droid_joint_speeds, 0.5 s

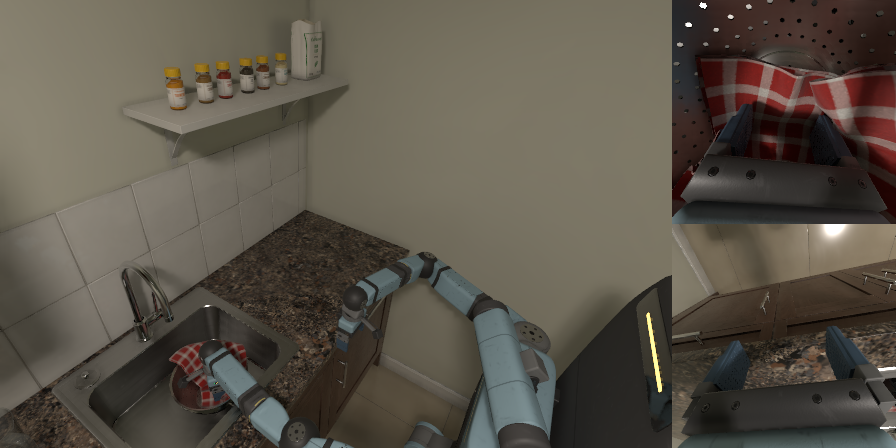R joints 92 26 -80 103 -86 101 -102, 537 -69 965, 0 0 -100, 0 100 0, 94. L joints 83 5 -82 18 81 -86 -113, 860 234 789, 0 0 -100, 81 -59 0, 72. Torso joints 131. Camera 200 655 1921, 42 -72 -54, -84 -53 6

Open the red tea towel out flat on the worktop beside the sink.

[0.00, 0.00, 0.00, 0.00, 0.00, 0.00, 0.00, 0.00, 0.00, -0.02, 0.01, -0.08, 0.00, 0.02, -0.17, 0.24, 0.000]
